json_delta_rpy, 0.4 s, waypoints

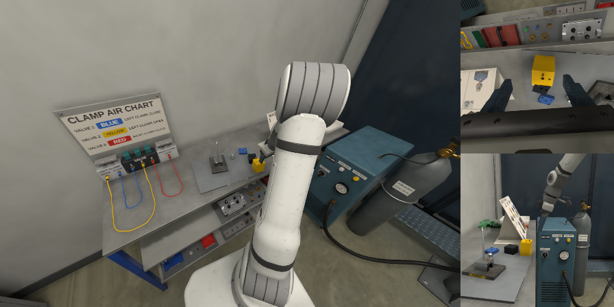R 480 -299 166, 31 -11 -94, -8 99 -14, 80. Camera 1 118 727, 69 -29 -66, -39 -92 0

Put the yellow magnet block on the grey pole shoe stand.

{"arm": {"position": {"x": 49.6, "y": 5.6, "z": -68.4}, "rotation": {"roll": 9.4, "pitch": -11.0, "yaw": -6.9}}}
